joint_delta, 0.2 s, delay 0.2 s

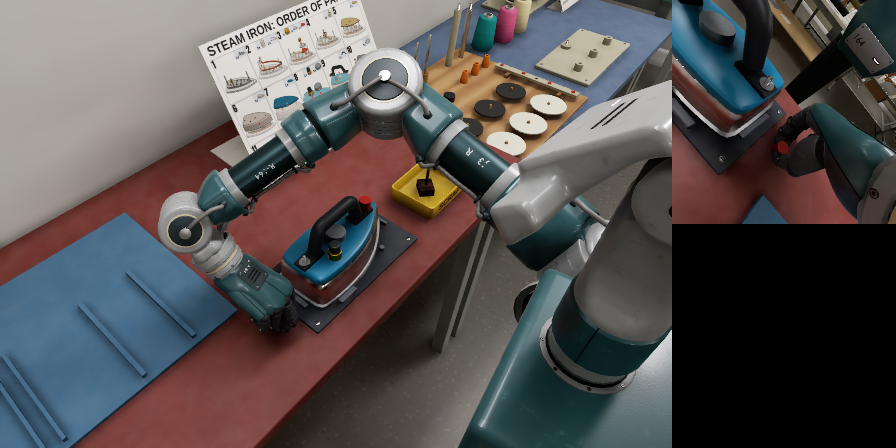R joints 108 12 -121 84 -40 93 44, 445 -7 20, 0 0 -100, -98 -21 0, 12, tips 15 32 124, 24 58 126, 6 61 125, -10 40 60, -21 39 55. Torso joints 559. Base. Camera 113 308 707, 38 -57 -72, -83 -56 0

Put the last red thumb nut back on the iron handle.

R522505513503514522507488t501509498i499496498m501496498r500501496l500501497 B500500500
